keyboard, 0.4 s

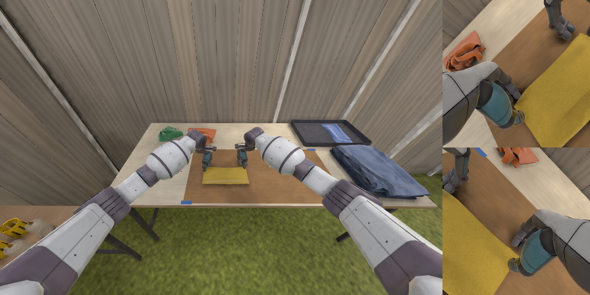R 141 717 637, 8 95 -32, -23 33 92, 30, tips 22 33 153, 30 83 154, 6 83 155. L -94 715 616, -7 95 -31, -23 -32 -92, 30, tips 22 -32 153, 30 -83 155, 5 -83 154. Base. Head 0 42. Camera 1551, 0 67 74, 100 0 0

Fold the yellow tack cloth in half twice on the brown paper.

R> d3 r15 w8 i3 j1 L> a4 r15 w8 i3 e1 l1 x1
